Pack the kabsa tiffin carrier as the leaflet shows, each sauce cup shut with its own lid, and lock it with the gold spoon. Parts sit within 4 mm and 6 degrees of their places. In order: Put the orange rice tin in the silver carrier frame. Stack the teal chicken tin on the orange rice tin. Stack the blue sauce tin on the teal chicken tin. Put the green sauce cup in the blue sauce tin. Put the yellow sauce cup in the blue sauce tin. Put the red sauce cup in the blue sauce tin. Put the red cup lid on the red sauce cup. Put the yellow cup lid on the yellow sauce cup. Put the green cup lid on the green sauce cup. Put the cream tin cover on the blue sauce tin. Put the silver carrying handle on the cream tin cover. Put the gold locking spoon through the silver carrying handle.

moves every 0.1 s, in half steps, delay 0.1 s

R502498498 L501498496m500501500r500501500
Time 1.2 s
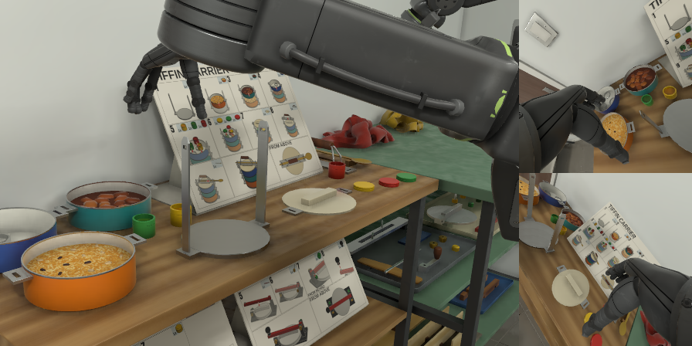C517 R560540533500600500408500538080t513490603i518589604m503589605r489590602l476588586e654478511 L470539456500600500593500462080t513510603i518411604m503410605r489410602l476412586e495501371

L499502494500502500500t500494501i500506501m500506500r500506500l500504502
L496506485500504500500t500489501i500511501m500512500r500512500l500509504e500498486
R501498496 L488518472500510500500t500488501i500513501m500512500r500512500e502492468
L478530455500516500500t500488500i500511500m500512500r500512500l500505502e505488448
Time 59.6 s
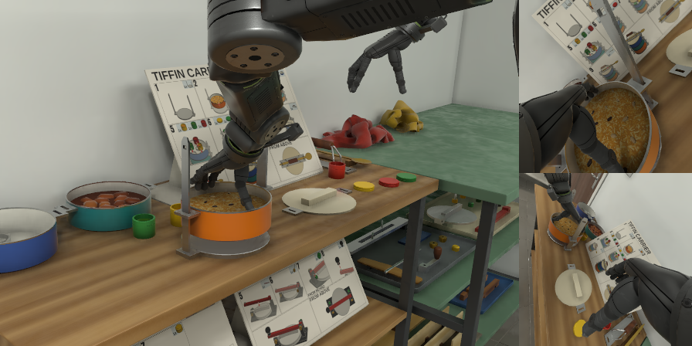C517 R561542540500600500400500502080t513490603i518589604m503589605r489590602l476588586e647458529 L492585485506600506564500423080t504523593i518390589m503389591r490389588l474395570e500504398

L501520496
L501516496
L501512496
L503508496
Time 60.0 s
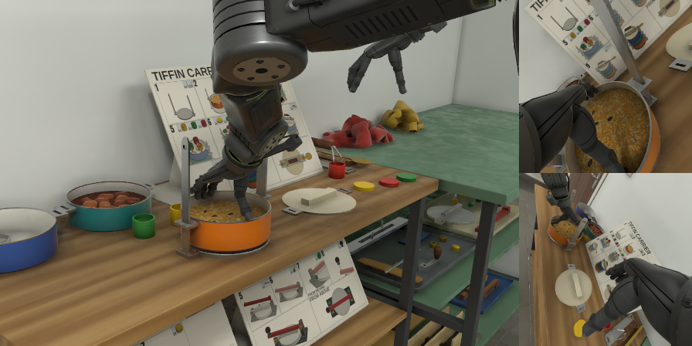C517 R561542540500600500400500502080t513490603i518589604m503589605r489590602l476588586e647458529 L492590485506600506564500423080t505523594i518390589m503389591r490389588l474395570e502507399

L501504496
L501504496t509526471
Lt510526471
hold
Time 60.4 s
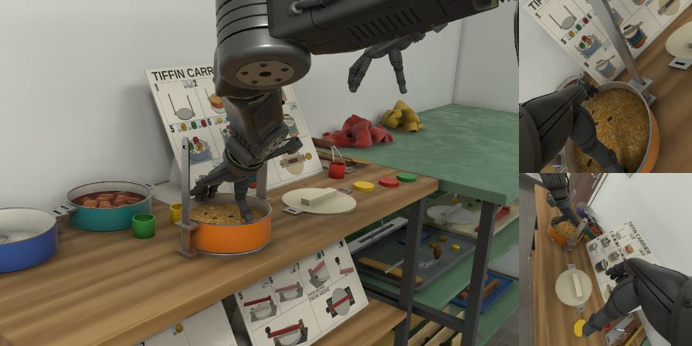C517 R561542540500600500400500502080t513490603i518589604m503589605r489590602l476588586e646458529 L492590485506600506564500423080t504524593i518390589m503389591r490389588l474395570e502508399

hold
L500502498t508509496i501501501m500505504r498499500l501505505
L501500496t508503500i500504503r499503503
L501498496t508502501i500504504m500505504r499504504l502505505
L503498496t506502499m500505504r499505504
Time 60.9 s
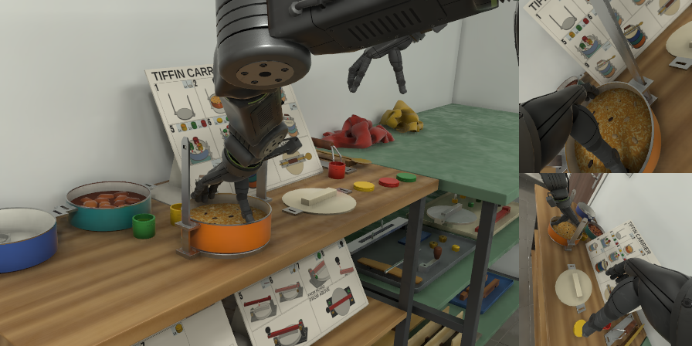C517 R561542540500600500400500502080t513490603i518589604m503589605r489590602l476588586e646459530 L491590485506600506563501423080t508525595i518392591m503393594r490391590l476401577e502508400

L503494496t503501499i499504503m500504503r500506504
Lt501500500i500505504
Lt501498501i500504503
Lt500490505i500506503m500504502r500501501
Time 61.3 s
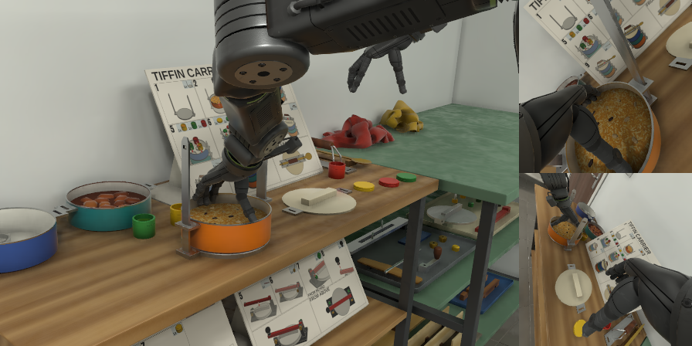C517 R561542540500600500400500502080t513490603i518589604m503589605r489590602l476588586e647459529 L491590485506600506564501423080t512524595i518397596m503398597r489397594l477404579e502508399

Lt501474509i499514505m500509503
Lt502469509i499516506m500510503
L500496498t500507497i500497499m500498499
L501488496t499520492i501489496m500493498
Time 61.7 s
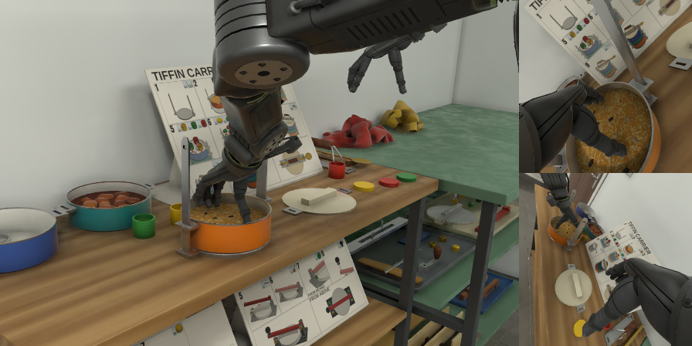C517 R561542540500600500400500502080t513490603i518589604m503589605r489590602l476588586e646459530 L491590485506600506564500423080t513504603i517410601m503405600r489398595l477403579e502508399

L501474496t499524490
L500452498t500510495
L502434500t500502499i500499499e484452496
L502418500
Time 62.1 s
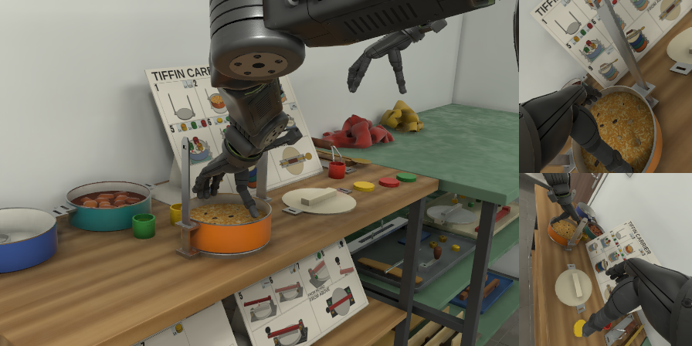C517 R561542540500600500400500502080t513490603i518589604m503589605r489590602l476588586e646459530 L491585485506600506564501423080t513524595i518399597m503399598r489398595l477403579e501506398

L503410496498498502500
L499404494495496503500
L499404492495496503500e487432494
L499404492495494503500
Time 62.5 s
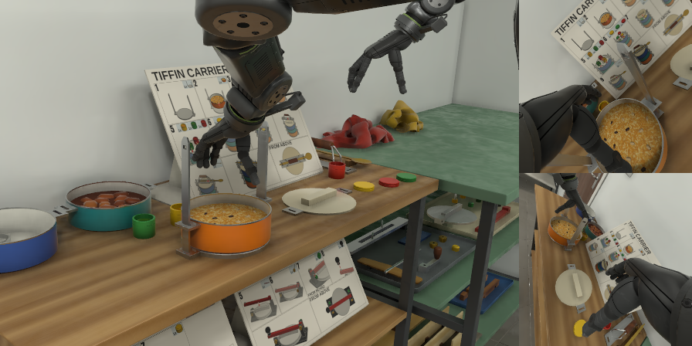C517 R561542540500600500400500502080t513490603i518589604m503589605r489590602l476588586e646458530 L491570485504600505565501424080t513523596i518399597m503399598r489398595l477403579e498496397

L503404492495494503500
L503402492495494503500
L503406492495494505500
L503414492495496503500e500442498
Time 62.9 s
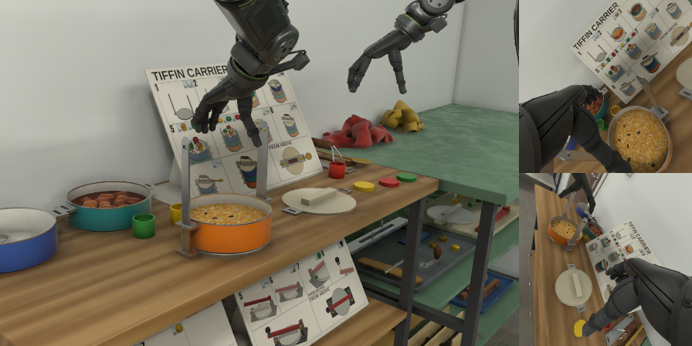C517 R561542540500600500400500502080t513490603i518589604m503589605r489590602l476588586e646458530 L491554484502600503567501426080t513523596i518399597m503399598r489398595l477403579e496485395

L503430492495496503500
L501448494
L499468496
L499484496
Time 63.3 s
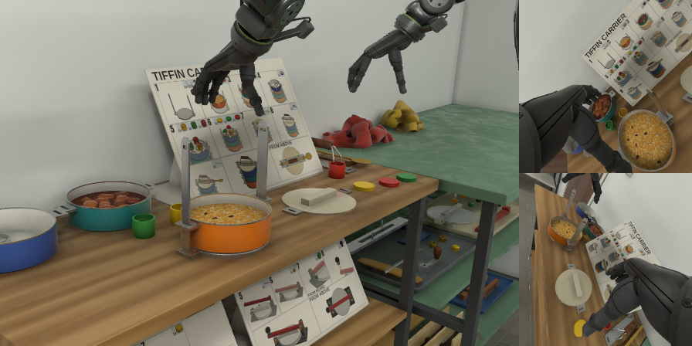C517 R561542540500600500400500502080t513490603i518589604m503589605r489590602l476588586e646458530 L491543483500600501569500428080t513523596i518399597m503399598r489398595l477403579e496476394

hold
hold
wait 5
L496498497t500502498i500497498m500497498r500497498l499497497
L490498501500502500500
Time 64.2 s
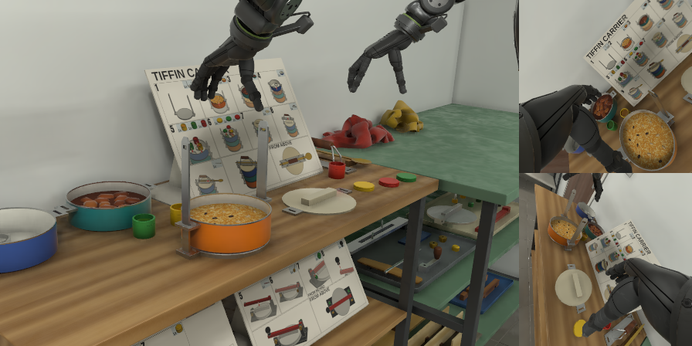C517 R561542540500600500400500502080t513490603i518589604m503589605r489590602l476588586e646458530 L491542483500600500569500428080t513523596i518399597m503398598r489398595l477403579e496475394

L477498505500506500500i500498499l499497497
L464500509500510500500
L452500509500512500500
L444502510500516502500
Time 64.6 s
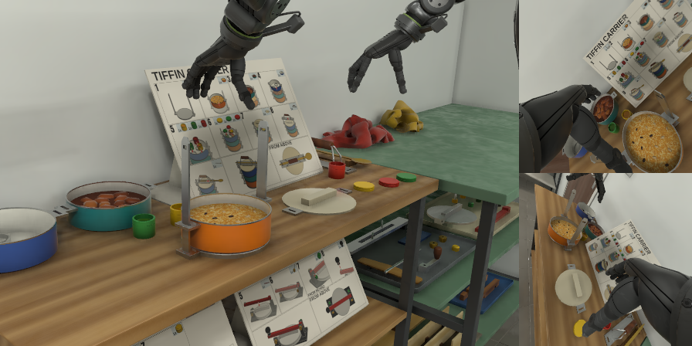C517 R561542540500600500400500502080t513490603i518589604m503589605r489590602l476588586e646458530 L487542485500600500566500425080t513525594i518396595m503396596r489395593l476401577e496476394

L442504508502516502500e501510506
L442508508502516502500
L445510506502518500500
L445512504502520500500
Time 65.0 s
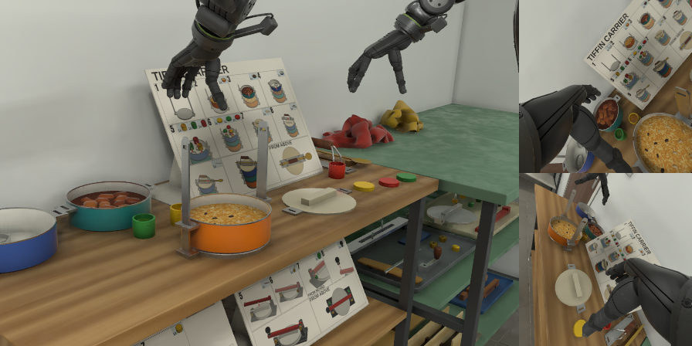C517 R561542540500600500400500502080t513490603i518589604m503589605r489590602l476588586e646458530 L477543487500600500559500419080t513525594i518396595m503396596r489395593l476401577e496478395

L447514503502522500500
L447516501502522500500
L447518501500524502500
L449516501500526502500
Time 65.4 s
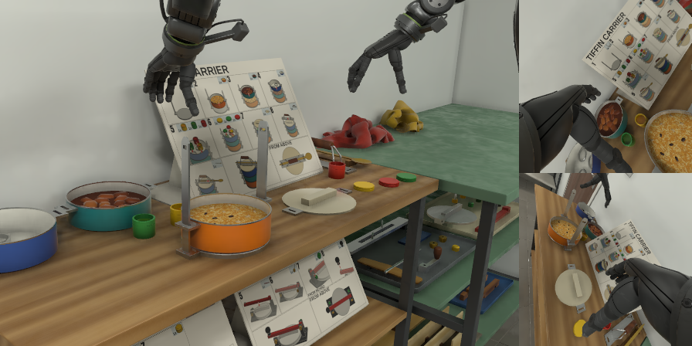C517 R561542540500600500400500502080t513490603i518589604m503589605r489590602l476588586e646458529 L468546488501600500548500412080t513525594i518396595m503396596r489395593l476401577e496483396

L454518500500524502500
L460516498502520500500
L470512498502516500500
L480508495
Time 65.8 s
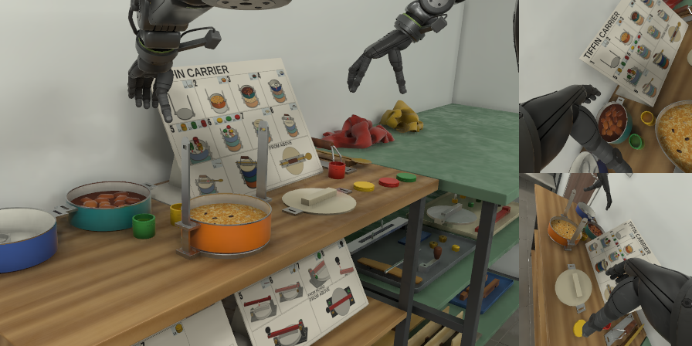C517 R561542540500600500400500502080t513490603i518589604m503589605r489590602l476588586e646458529 L460549489501600500536500407080t513525594i518396595m503396596r489395593l476401577e498490400

L491504495500506502500
hold
hold
hold
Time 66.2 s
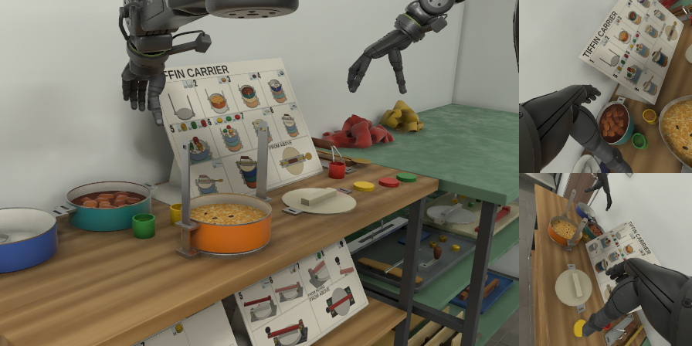C517 R561542540500600500400500502080t513490603i518589604m503589605r489590602l476588586e646458529 L458550488500600500532500405080t513525594i518396595m503396596r489395593l476401576e499492402

hold
L501498496
R501498496 B500500499
R499498496500498500500 L501498492 B500501498
R497498495 L501498490500498500500 B501501497
R495498495 L500498488 B501501496
R493498495500498500500 L498498486500496500500 B501502494
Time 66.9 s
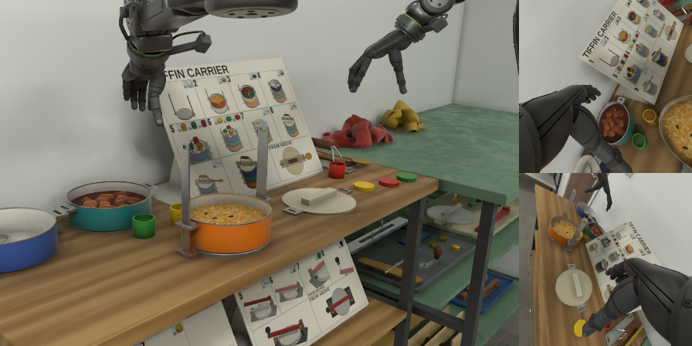C517 R561542540500600500400500502080t513490603i518589604m503589605r489590602l476588586e647459529 L458550488500600500532500405080t513525594i518396595m503396596r489395593l476401576e499492401

R492500497 L498498486 B501502493
R493498495500496500500 L499498482500496500500 B502502493
R491498495500496500500 L497498479 B502503492
R487498494500494500500 L497498479500496500500 B502503490
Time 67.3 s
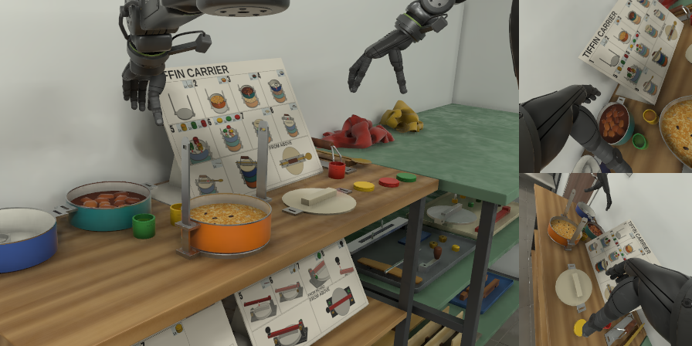C517 R561542540500600500400500502080t513490603i518589604m503589605r489590602l476588586e647460529 L458550489500600500532500405080t513525594i518396595m503396596r489395593l476401576e497492401

R485498494500494500500 L495498475502494500500e491488481 B502503489
R485498494500494500500 L498498473500494500500 B503504489
R484498496500494502500 L498498471500494500500 B503504488
R483498494500494500500 L495498467500494500500 B503504486
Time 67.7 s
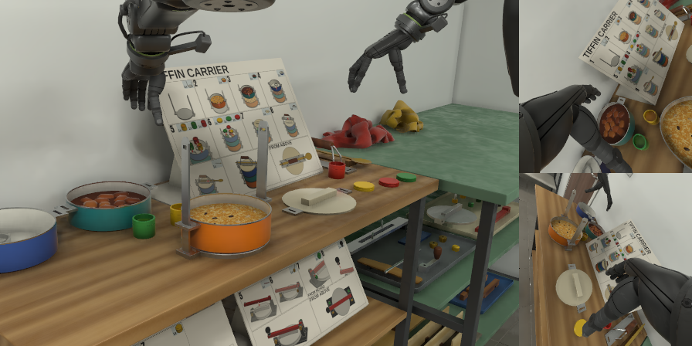C517 R561542540500600500400500502080t513490603i518589604m503589605r489590602l476588586e648462528 L458549489500600500532500405080t513525594i518396595m503396596r489395593l476401576e493490399

R481498493500494500500 L495498467500494500500 B503505485
R481498493502492500500 L495496467500492500500 B503505485
R479498493502492500500 L493498465500492500500 B503505484
R477498493502492500500 L493498463500492500500 B504505483
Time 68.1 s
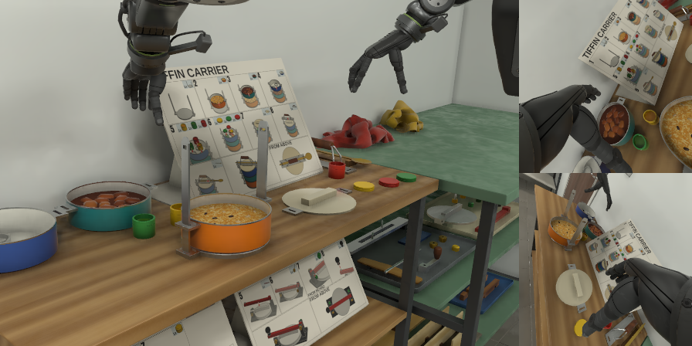C517 R561542540500600499400500502080t513490603i518589604m503589605r489590602l476588586e650465527 L458549489500600500532500405080t513525594i518396595m503396596r489395593l476401576e489489398

R475498492500492500500 L493500461500492500500 B504506482
R473500492500490500500 L492500458500490498500 B504506481
R473498492500490502500 L490500456500490498500 B504506480
R473498490500490502500 L492498454500490498500 B504506480
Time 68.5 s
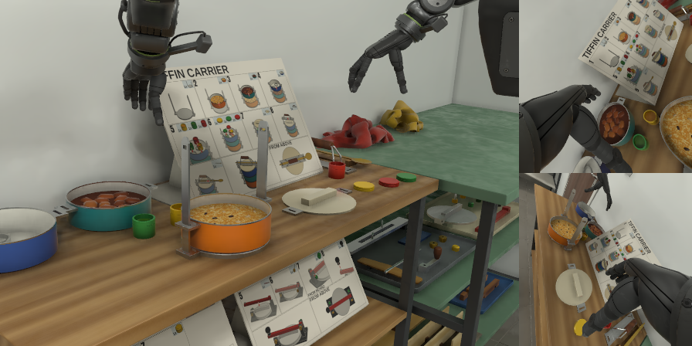C517 R562542540501600500400501502080t513490603i518589604m503589605r489590602l476588586e651469525 L458550489499600500532500405080t513525594i518396595m503396596r489395593l476401576e483487396

R473498492500490500500 L492498454500490500500e489484466 B504507480
R471498492500490500500 L493498452500490500500 B505507479
R469498490502490500500 L491498452500488500500 B505507477
R467498491502488500500 L489498452500488500500 B505507477
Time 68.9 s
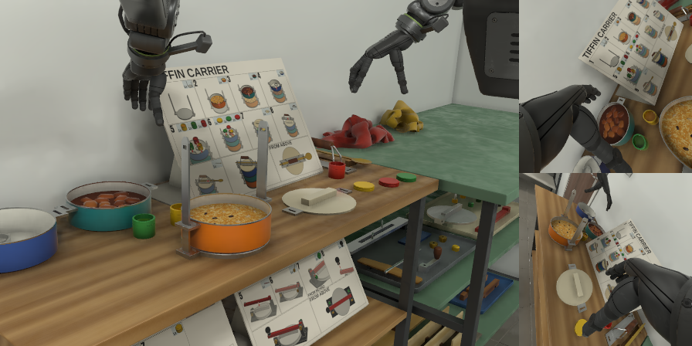C517 R562542540500600499400500502080t513490603i518589604m503589605r489590602l476588586e653474523 L458550489500600500532500405080t513525594i518396595m503396596r489395593l476401576e477485395

R467498491500488500500 L491498450500488500500 B505507477
R467498491500488500500 L491498448500488500500 B505507476
R467498489500488500500 L489498448498490500500 B505508476
R467498489500488500500 L489500446498488500500 B505508475
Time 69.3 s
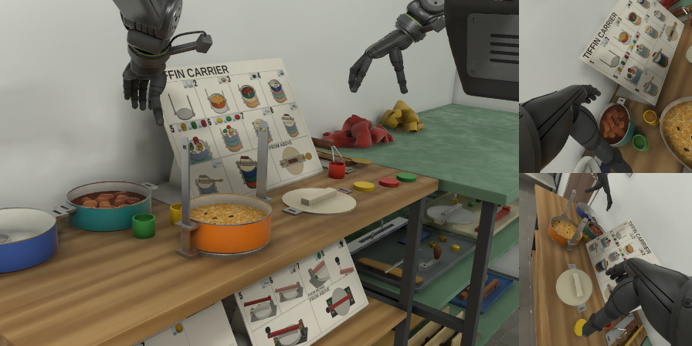C517 R562542540500600500400500502080t513490603i518589604m503589605r489590602l476588586e654481520 L458549489499600501532501405080t513525594i518396595m503396596r489395593l476401576e471483395

R465498489500488500500 L487500446500488498500 B506508475
R463498491500488500500 L490500444500488498500e490490456 B506508475
R463500493502488502500 L489500446500488498500 B506508475
R463500491502488502500 L490498444500488500500 B505508474
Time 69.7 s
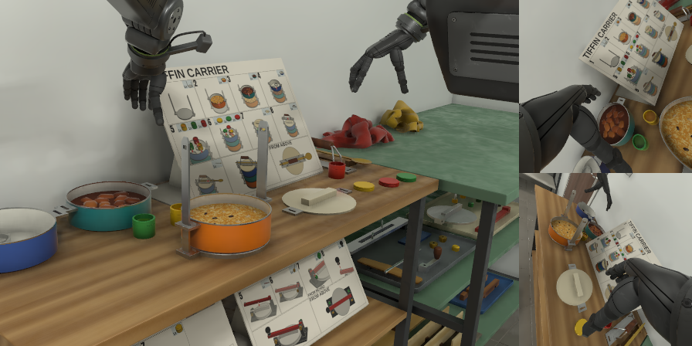C517 R562542540501600499400501503080t513490603i518589604m503589605r489590602l476588586e654487517 L458549489500600500532500405080t513525594i518396595m503396596r489395593l476401576e464482395

R465500489502488500500 L490500444500488500500 B505508474
R465496489500486500500 L490498444500486500500 B506508474
R463496489500486500500e463546517 L488498444498486500500 B506508474
R461500490500486500500 L487500446498486500500e494494459 B506508473
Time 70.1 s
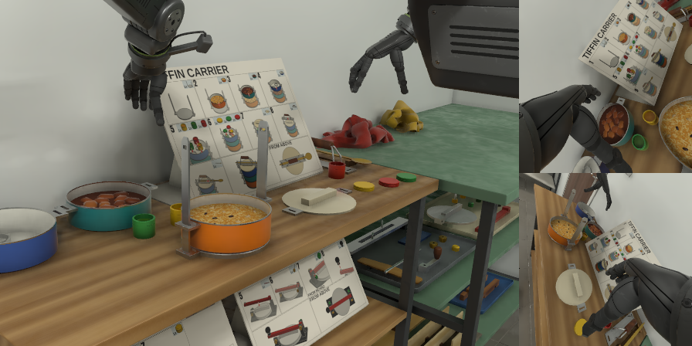C517 R562542540500600500400500503080t513490603i518589604m503589605r489590602l476588586e654493514 L458549489500600501532501405080t513525594i518396595m503396596r489395593l476401576e458481395

R461500490500488500500 L488500444498488500500 B506508474
R463498489500488500500 L488498444500488500500 B506508474
R463498489500488500500 L488498444500488500500 B505508474
R465498489502486500500 L488498444500488500500 B505508474
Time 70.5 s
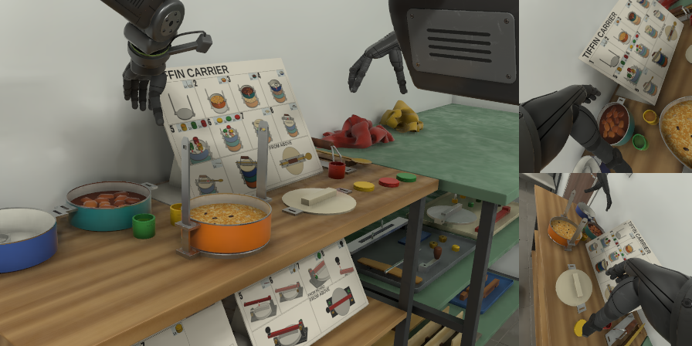C517 R562542540500600499400500502080t513490603i518589604m503589605r489590602l476588586e652499511 L458549489500600500532500405080t513525594i518396595m503396596r489395593l476401576e452480396

R465498489502486500500 L490498444500488500500 B506508474
R465498491502488500500 L489500446500488500500 B506508474
R463500493500488500500 L487500448498486500500 B505508475
R463498493500488500500 L487500448498486498500 B505508475
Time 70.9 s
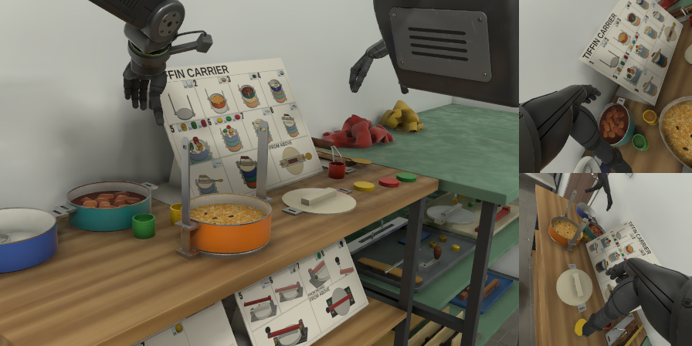C517 R562542540500600500400500502080t513490603i518589604m503589605r489590602l476588586e651503508 L458549489499600501532501405080t513525594i518396595m503396596r489395593l476401576e446481397

R465498489500488500500 L489498446500488500500 B505508475
R467498491500488500500 L489498446500488500500 B505508476
R467498489500488500500 L489500448500488500500 B505508477
R467498491500488502500 L489500450498488500500 B506507477
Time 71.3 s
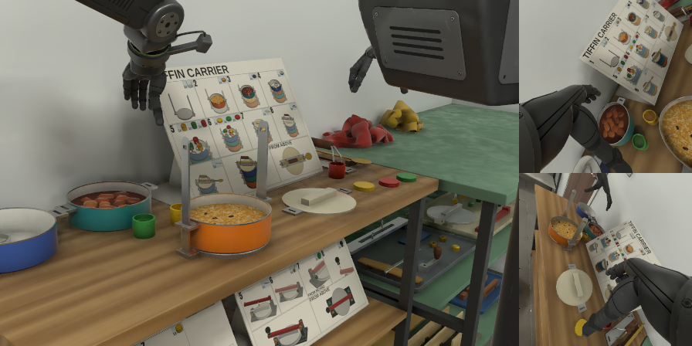C517 R562542540501600500400501502080t513490603i518589604m503589605r489590602l476588586e649506505 L458549488500600501532501405080t513525594i518396595m503396596r489395593l476401576e441482398

R469498492502488500500 L491500452498488500500 B505507477
R469500494500488500500 L490500454498490500500e497498463 B505507477
R471500492500490500500 L492498454500490500500 B505507478
R471498492500490500500 L490498454500490500500 B505506479
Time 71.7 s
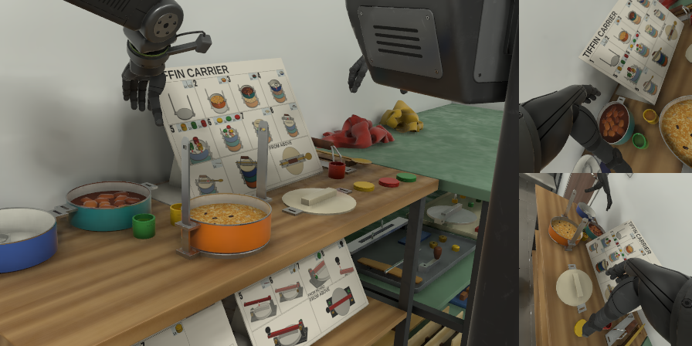C517 R561542540500600500400500502080t513490603i518589604m503589605r489590602l476588586e647508502 L458550488500600500532500405080t513525594i518396595m503396596r489395593l476401576e436482400

R471498492500490500500 L490500456500490500500 B504506480
R473498492502490500500 L494500459500490500500 B504506481
R475498492502490502500 L494498459500490500500 B504506481
R477498493502492500500 L491498460500490500500 B504506482
